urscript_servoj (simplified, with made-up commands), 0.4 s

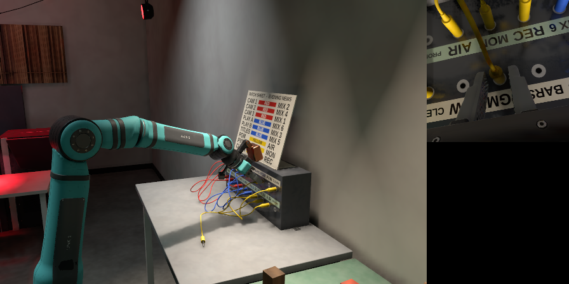R joints -31 5 101 -28 31 37, 774 360 164, 72 15 -68, -20 98 0, 27. Camera 386 -944 604, 15 97 -20, 99 -16 -1
servoj([-0.5346, 0.0922, 1.7608, -0.4833, 0.5413, 0.6542])
rq_move(193)

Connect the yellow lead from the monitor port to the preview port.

servoj([-0.5531, 0.0597, 1.7678, -0.5243, 0.5925, 0.7204])
rq_move(176)
